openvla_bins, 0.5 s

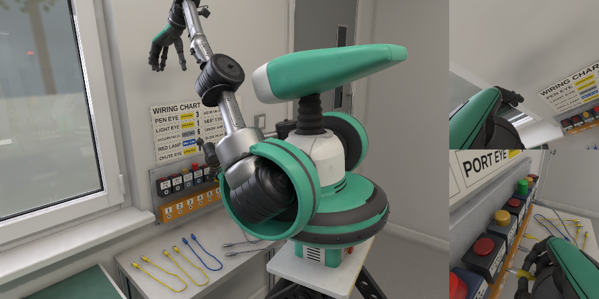R -46 145 1256, -33 79 52, 76 -11 64, 2, tips 17 34 106, 19 56 109, 7 45 63, -10 43 56, -22 42 51. L -179 -277 943, 2 96 29, 79 16 -59, 96, tips 15 12 123, 21 -106 124, 4 -106 125, -13 -107 122, -28 -104 102. Base. Camera 666, -5 -96 -27

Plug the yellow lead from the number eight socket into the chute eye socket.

125 127 132 125 132 125 0 128 128 128 128 128 128 128 128 128 128 128 128 128 128 128 128 128 128 128 128 128 255 128 128 128 128 128 128 128 128 128 128 128 128 128 128 128 128 128 128
